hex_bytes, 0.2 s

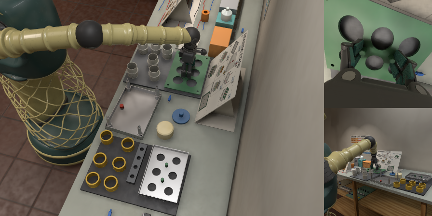R 129 1308 1177, 0 100 0, -27 0 -96, 81. Camera 1354, -1 82 58, 100 1 0

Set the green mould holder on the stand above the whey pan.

7EE81B6E78008008005DE
